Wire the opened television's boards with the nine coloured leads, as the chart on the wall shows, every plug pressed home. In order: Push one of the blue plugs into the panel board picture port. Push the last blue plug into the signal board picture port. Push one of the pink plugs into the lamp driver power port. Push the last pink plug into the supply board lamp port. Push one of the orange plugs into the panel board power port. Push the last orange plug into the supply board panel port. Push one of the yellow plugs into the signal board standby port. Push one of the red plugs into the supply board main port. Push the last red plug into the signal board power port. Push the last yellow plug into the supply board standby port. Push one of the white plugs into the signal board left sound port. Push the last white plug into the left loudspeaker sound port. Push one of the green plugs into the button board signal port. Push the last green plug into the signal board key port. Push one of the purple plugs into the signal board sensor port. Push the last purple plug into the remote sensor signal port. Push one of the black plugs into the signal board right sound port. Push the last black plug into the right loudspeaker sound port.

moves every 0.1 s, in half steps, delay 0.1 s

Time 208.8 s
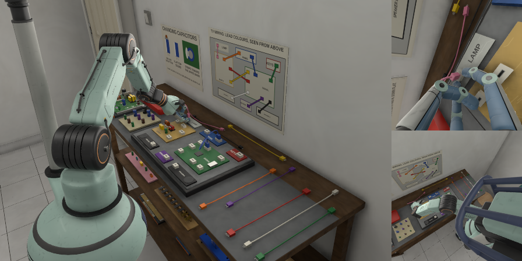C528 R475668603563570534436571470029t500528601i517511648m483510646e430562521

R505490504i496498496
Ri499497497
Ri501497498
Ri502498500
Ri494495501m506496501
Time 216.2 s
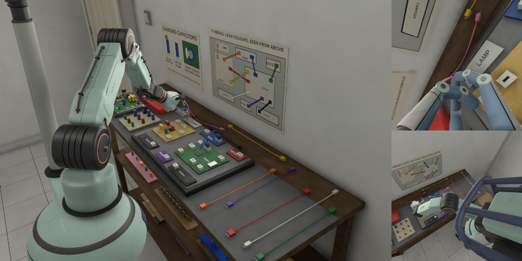C528 R475662603564567539443575465010t500528601i505500641m494500641e430558519

Rt500499498i490498495m510497494
Rm511497494
Rt500500499
Rt500500501
R503502500t500501502
R503506500
R502514499
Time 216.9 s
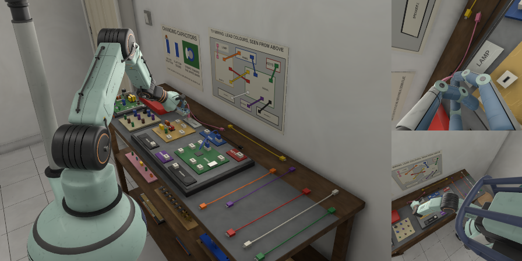C528 R476662603564567539444575465010t500528600i505499641m494500641e430558519

R499522498t500499498
R499524498
R499522498t500499498
R499520498
R499520498
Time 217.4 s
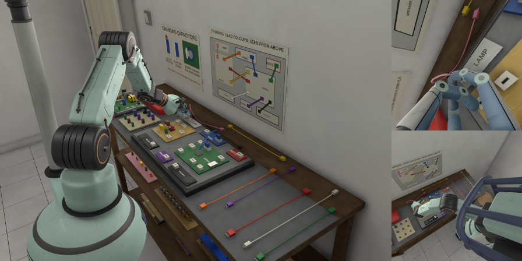C528 R475666603564566539444575465014t500527599i505493639m495493639e430560520

Rt500500501
Ri491505497m509505497
Rt500501502
Rt500501502i491505498m509505498
R503510500i491505498m509505498
R504496502t500500498
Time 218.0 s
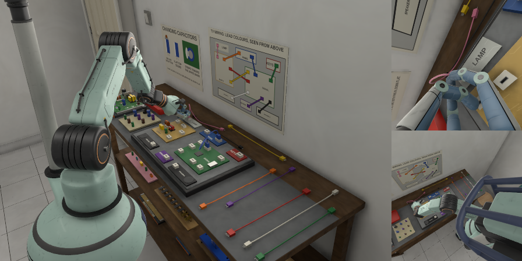C528 R475666603564566539444575465017t500528601i505490637m494490637e430561520

R507482503t500499498
R504484502t500499498i491505497m510505497
Ri490503496m510503496
hold
Rt500500501
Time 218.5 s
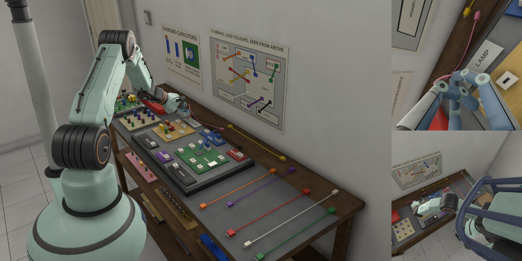C528 R476664603564567539444575465011t500527599i505497640m494497640e430559519

Ri505509505m495509505
Ri507510505m493510505
Rt500501502i507509505m493509505
Rt500501501i508508504m492509504
Rt500500498i508510504m492511504
Ri508508503m493514505
